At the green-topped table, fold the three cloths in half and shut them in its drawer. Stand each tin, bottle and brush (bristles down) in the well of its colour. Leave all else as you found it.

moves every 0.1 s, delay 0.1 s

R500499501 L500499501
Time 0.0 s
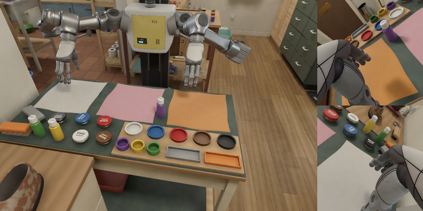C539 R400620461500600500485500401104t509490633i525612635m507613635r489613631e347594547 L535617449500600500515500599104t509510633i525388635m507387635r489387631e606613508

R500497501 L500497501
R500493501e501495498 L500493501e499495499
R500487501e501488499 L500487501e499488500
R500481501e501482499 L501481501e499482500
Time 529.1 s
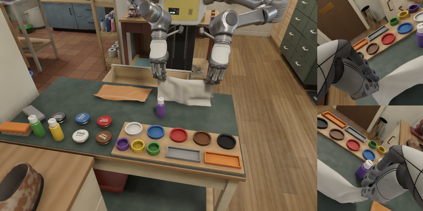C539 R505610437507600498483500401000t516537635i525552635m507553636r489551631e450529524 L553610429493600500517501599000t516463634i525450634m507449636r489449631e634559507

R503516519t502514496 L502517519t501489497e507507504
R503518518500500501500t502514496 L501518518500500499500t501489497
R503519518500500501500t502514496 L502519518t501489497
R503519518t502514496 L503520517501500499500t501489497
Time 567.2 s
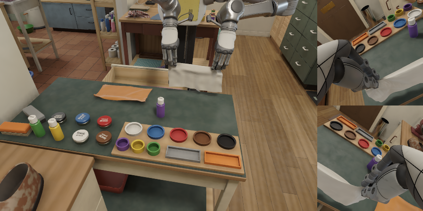C539 R517603456508600499483500402000t516537635i525552635m507552636r489551631e452516527 L562603448491600501517500598000t517457636i526446636m507449634r488449632e650554516

Rt502515495 Lt502482494
Rt502515495 Lt502482494
Rt502515495 Lt502482494
Rt502515496 Lt502482494
Rt502515496 Lt502482494
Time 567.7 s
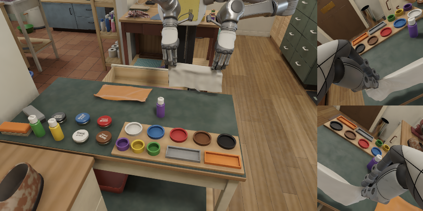C539 R517603456508600499483500402000t516537635i525552635m507552636r489551631e452516527 L562603448491600501517500598000t517457636i526446636m507449634r488449632e650554516

Rt502515496 Lt502482494
Rt502515495 Lt502482494
Rt502515495 Lt502482494
Rt502515495 Lt502482494
Rt502515495 Lt502482494
Rt502515495 Lt502482494
Rt502515496 Lt502482494
Rt502515496 Lt502482494
Rt502515496 Lt502482494
Rt502515495 Lt502482494
Rt502515495 Lt502482494
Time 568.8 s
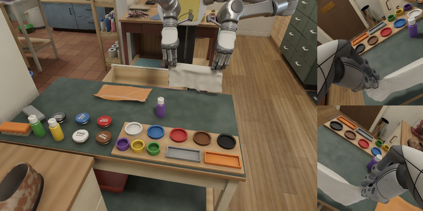C539 R517603456508600499483500402000t516537635i525552635m507552636r489551631e452516527 L562603448491600501517500598000t517457636i526446636m507449634r488449632e650554516

Rt502515495 Lt502482494
Rt502515495 Lt502482494
Rt502515495 Lt502482494
Rt502515496 Lt502482494
Rt502515496 Lt502482494
Rt502515496 Lt502482494
Rt502515495 Lt502482494
Rt502515495 Lt502482494
Rt502515495 Lt502482494
Rt502515495 Lt502482494
Rt502515496 Lt502482494
Rt502515496 Lt502482494
Rt502515495 Lt502482494
Rt502515495 Lt502482494
Rt502515495 Lt502482494
Rt502515496 Lt502482494
Rt502515496 Lt502482494
Rt502515495 Lt502482494
R496499505t502515495 L496499505t502482494
R492499509t502515495 L492499509t502482494
R487499515t502515496 L487499515t502482494
R483500520t502515496 L482499520t502482494
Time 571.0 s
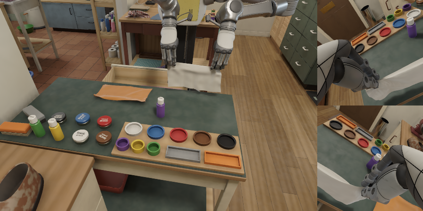C539 R515603457508600498483500402000t516537635i525552635m507552636r489551631e450515528 L561603449491600501517500598000t517457636i526446636m507449634r488449632e650554515

R479500524t502515495 L479500525t502482494
R476501527t502515495e478492513 L476501527t502482494
R475502528t502515495e478492514 L474501528t502482494
R475502528t502515496 L474502528t502482494
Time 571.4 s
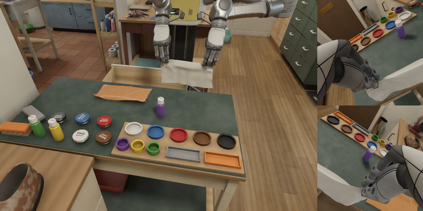C539 R507604466508600498483499402000t516537635i525552635m507552636r489551631e442511533 L553604458491600501517501599000t517457636i526446636m507449634r488449632e647556513

R474503528t502515496 L474503528t502482494
R474503527t502515495 L475503527t502482494e481504490
R475503527t502515495 L475503526t502482494e480503490
R475503527t502515495 L474503526t502482494
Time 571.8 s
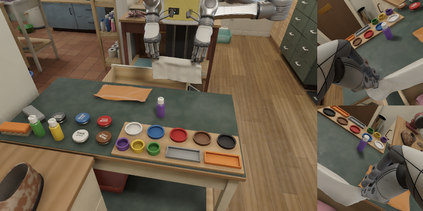C539 R496605477508600498483499402000t516537635i525552635m507552636r489551631e432509541 L542605470491600501517501599000t517457636i526446636m507449634r488449632e640558509

R474504527t502515496 L474504527t502482494
R473505526t502515496 L474505527t502482494
R474506525t502515495 L473506526t502482494
R474507526t502515495e479502521 L473506526t502482494
